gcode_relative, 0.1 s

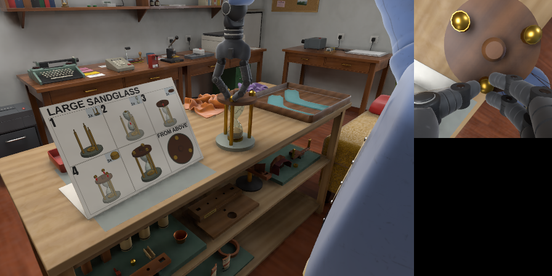R 607 -126 217, 0 0 -100, -87 -50 0, 9, tips 0 -15 175, 15 18 178, -15 15 177. Base. Camera 25 578 493, 63 -64 -44, -71 -70 -1

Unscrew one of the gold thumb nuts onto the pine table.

G91 G1 X0.0 Y0.0 Z0.0 A0.0 B0.0 C4.1 S0.0
